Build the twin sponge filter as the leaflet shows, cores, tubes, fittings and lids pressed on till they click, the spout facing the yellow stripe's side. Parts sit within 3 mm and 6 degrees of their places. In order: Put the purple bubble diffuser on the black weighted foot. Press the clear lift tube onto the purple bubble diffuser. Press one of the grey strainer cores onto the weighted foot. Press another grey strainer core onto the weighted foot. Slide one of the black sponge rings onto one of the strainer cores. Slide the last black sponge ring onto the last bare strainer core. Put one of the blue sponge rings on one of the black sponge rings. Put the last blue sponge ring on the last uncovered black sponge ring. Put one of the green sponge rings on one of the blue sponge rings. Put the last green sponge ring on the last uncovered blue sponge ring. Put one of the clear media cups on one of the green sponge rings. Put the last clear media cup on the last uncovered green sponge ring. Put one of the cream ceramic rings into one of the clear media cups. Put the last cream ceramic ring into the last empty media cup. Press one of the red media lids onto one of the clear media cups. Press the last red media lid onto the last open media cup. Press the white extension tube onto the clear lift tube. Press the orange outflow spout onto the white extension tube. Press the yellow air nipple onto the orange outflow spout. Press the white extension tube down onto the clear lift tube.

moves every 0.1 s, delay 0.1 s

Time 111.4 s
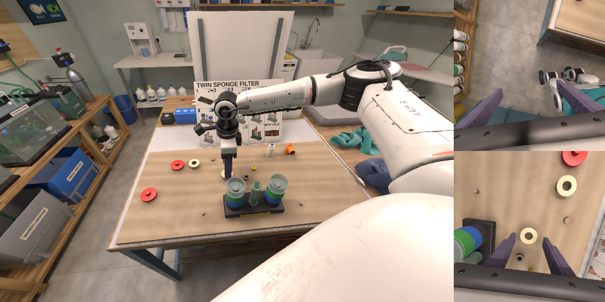C544 R501617346500600500491500600064e572530330 L407563225500600500588500547128e384520158 E471544

R500514499
R500515499
R500512499501499500460
R500508499501499500460
R500503500500500501460
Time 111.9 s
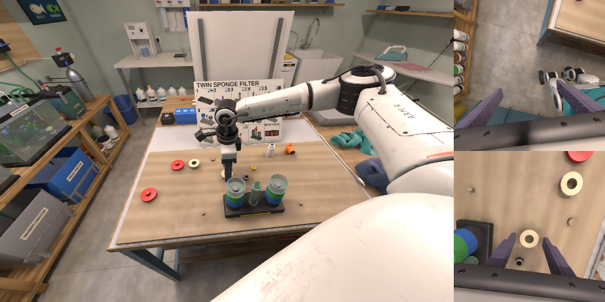C544 R501623345500600500491500600064e571533330 L407563225500600500588500547128e384520158 E471544

R500501501500500500460
R500500500500500500490
R500500500500500500490
R500500500500500500490
hold
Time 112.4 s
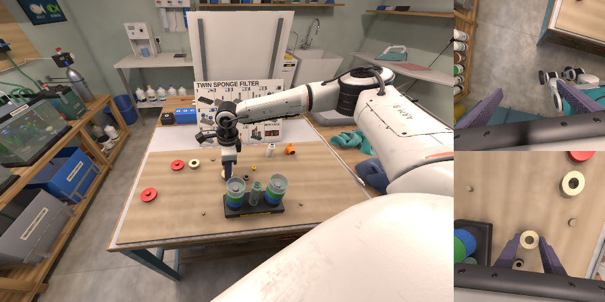C544 R501623345500600500490500600045e571533330 L407563225500600500588500547128e384520158 E471544

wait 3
R501486499
R503472497
R513465491
R522463483
R528463479
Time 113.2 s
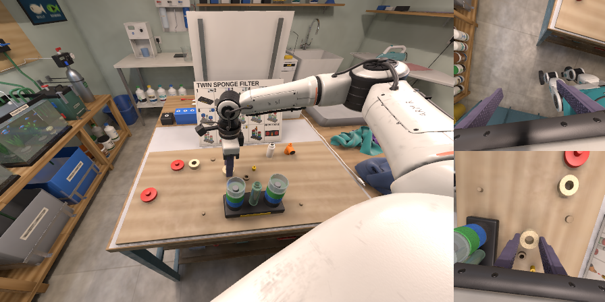C544 R502615344500600501490499600045e576529329 L407563225500600500588500547128e384520158 E471544

R530465477
R530466477
R531466476e531490482
R532467475
R533471474
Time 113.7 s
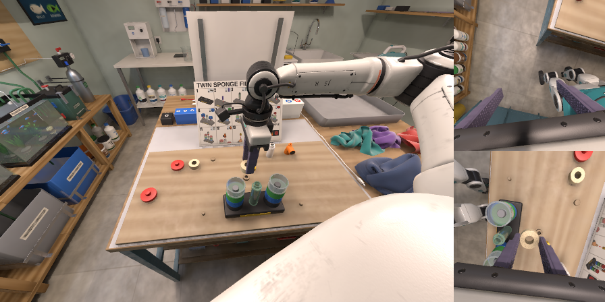C544 R520593331499600501490499600045e595523320 L407563225500600500588500547128e384520158 E471544

R536479473
R537488473
R528501479
R516511487
R507510494
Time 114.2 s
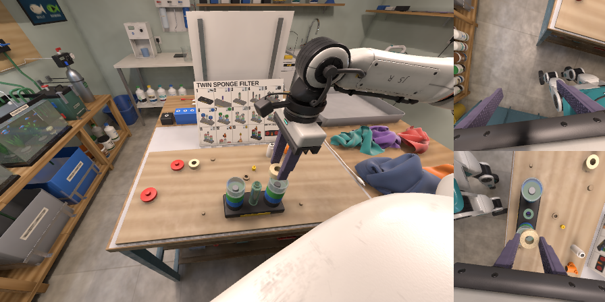C544 R537584317499600501490499600045e611527307 L407563226500600500588500547128e384520158 E471544

hold
hold
hold
R499503500
R499506500
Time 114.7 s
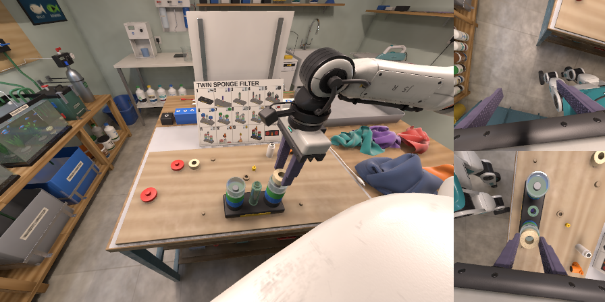C544 R539587316500600500490500600045e613528306 L407563225500600500588500547128e384519158 E471544

R500508500
R500509500
R500510500
R500509500
R500505500
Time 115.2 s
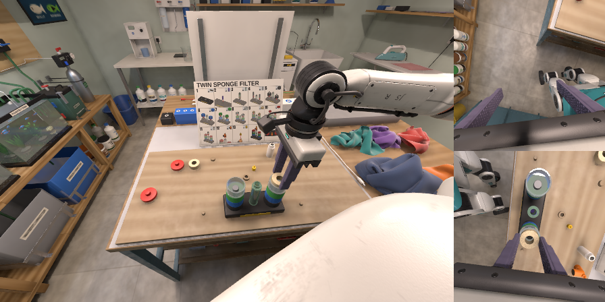C544 R539591316500600500490500600045e613529306 L407563225500600500588500547128e384519158 E471544

hold
hold
R500500500500500500519
hold
hold
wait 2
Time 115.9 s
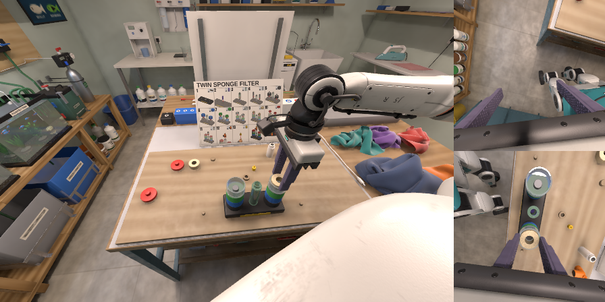C544 R539593316500600500490500600056e613530306 L407563225500600500588500547128e384519158 E471544

hold
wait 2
R496487502
R490476506
R475484515e477481520
R461497524
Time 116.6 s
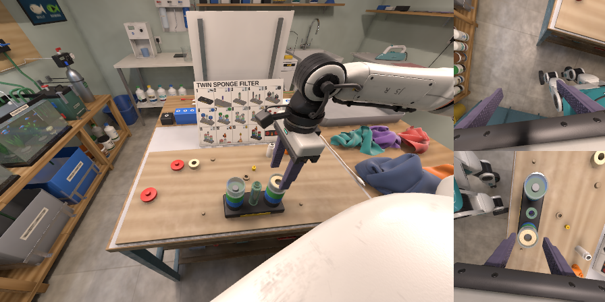C544 R537587317500600501490499600064e611528308 L407563225500600500588500547128e384519158 E471544

R455504528
R453507527
R454509527
R455512527e456496519
R456518526e457500516
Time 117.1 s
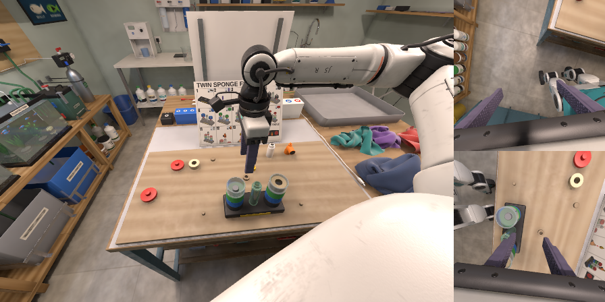C544 R513589331501600500490500600064e587520323 L407563225500600500588500547128e384519158 E471544

R458523525e459505513
R459526525
R459527525
R459527524
R460527524
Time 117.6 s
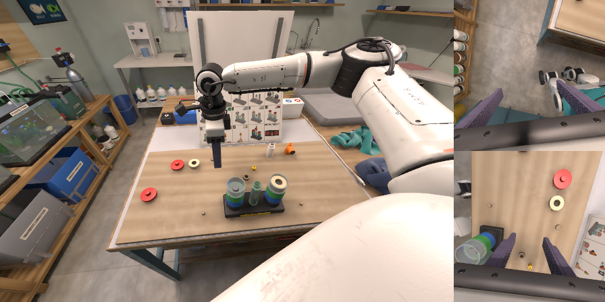C544 R492599344501600499490501600064e562523330 L407563225500600500588500547128e384519158 E471544

R460527525
R461526524
R468521520
R477516515501500501500
R488509508
